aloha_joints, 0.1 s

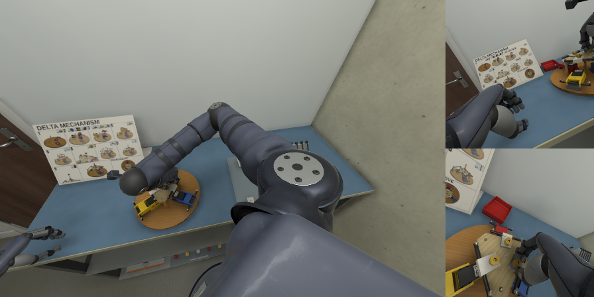R joints 77 37 -100 114 52 -110 146, 463 -202 126, 0 -1 -100, 39 -92 1, 10, tips 11 34 124, 24 58 125, 5 60 125, -10 42 56, -22 42 51. L joints 36 31 -31 73 90 -56 -39, 613 144 101, -1 -47 -88, -68 65 -34, 20, tips 15 -30 124, 21 -64 126, 4 -64 125, -12 -65 122, -27 -67 110. Torso joints 803. Base. Head -55 46. Camera 96 -66 666, 40 -58 -72, -82 -57 0
[0.621, 0.536, -0.545, 1.273, 1.579, -0.969, -0.683, 0.21, 0.015, -0.030, 0.124, 0.021, -0.064, 0.126, 0.004, -0.064, 0.125, -0.012, -0.065, 0.122, -0.027, -0.067, 0.110, 1.341, 0.639, -1.740, 1.998, 0.914, -1.924, 2.542, 0.10, 0.011, 0.034, 0.124, 0.024, 0.058, 0.125, 0.005, 0.060, 0.125, -0.010, 0.042, 0.056, -0.022, 0.042, 0.051, 0.803, 0.000, 0.000, 0.000, -0.968, 0.798]

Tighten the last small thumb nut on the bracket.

[0.620, 0.537, -0.545, 1.274, 1.578, -0.969, -0.682, 0.20, 0.015, -0.030, 0.124, 0.021, -0.064, 0.126, 0.004, -0.064, 0.125, -0.012, -0.065, 0.122, -0.027, -0.068, 0.110, 1.341, 0.640, -1.740, 1.998, 0.915, -1.924, 2.541, 0.00, 0.016, 0.048, 0.119, 0.022, 0.052, 0.123, 0.005, 0.053, 0.122, -0.010, 0.042, 0.056, -0.022, 0.042, 0.051, 0.803, 0.000, 0.000, 0.000, -0.967, 0.798]
